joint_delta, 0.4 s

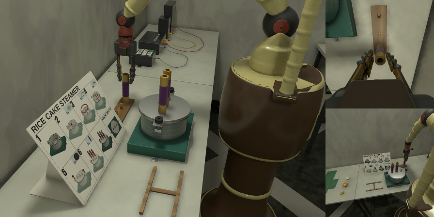R joints -2 32 33 78 0 37 -95, 656 18 147, 0 0 -100, 99 12 0, 43. Torso joints 335. Base. Camera 141 1211 760, 22 -83 -51, -95 -30 6

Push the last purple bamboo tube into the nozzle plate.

R500500500500503500498461
